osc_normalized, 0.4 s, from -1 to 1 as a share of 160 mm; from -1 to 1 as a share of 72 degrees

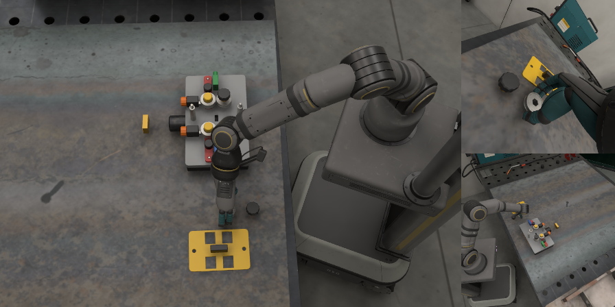R 360 378 19, 0 0 -100, -22 97 0, 41, tips 13 12 105, 20 66 105, 5 66 106. Base. Camera 216 764 1215, 14 -40 -91, -93 -36 1

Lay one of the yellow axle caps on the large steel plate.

[0.078, -0.113, 0.257, -0.001, 0.000, 0.011, -0.18, 0.000, 0.000, 0.000, 0.000, 0.000, 0.000, 0.000, 0.000, 0.000, 0.000, 0.000, 0.000]
